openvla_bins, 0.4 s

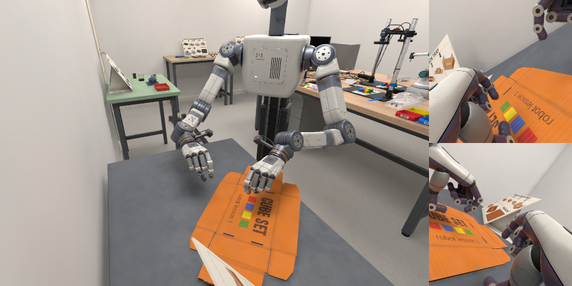R -23 113 753, 29 94 -19, 30 -28 -91, 43, tips 15 7 118, 15 86 119, 6 44 74, -10 40 66, -22 39 60. L 114 160 702, -32 94 7, 58 14 80, 22, tips 16 -22 107, 17 -72 108, 6 -44 75, -10 -40 66, -22 -39 60. Camera 1367, -1 -88 -47

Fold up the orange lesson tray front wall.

149 147 136 128 129 129 113 128 128 128 128 128 128 128 128 128 128 128 128 128 128 128 136 155 144 128 127 129 58 128 128 128 128 128 128 128 128 128 128 128 128 128 128 128
